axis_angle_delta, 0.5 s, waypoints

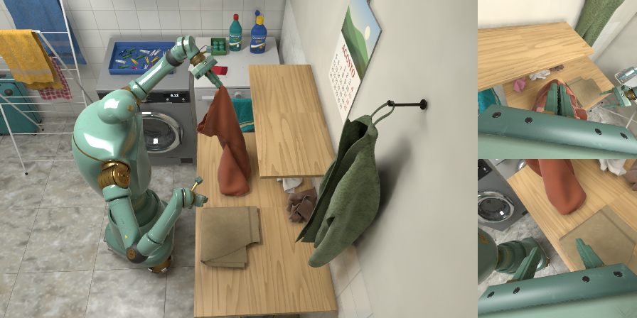R 413 -270 1075, 24 52 -82, 90 -43 0, 70. L 521 95 1401, 63 -49 -60, -62 -79 0, 3. Base. Camera 497 -1106 2450, 6 60 -80, 100 -6 3

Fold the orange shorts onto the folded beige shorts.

right position: 0.0 0.0 0.0
left position: -0.7 0.1 7.6; rotation: -0.55 -0.80 0.24 7.2; gripper: 0.1
base: 0.0 0.0 0.0
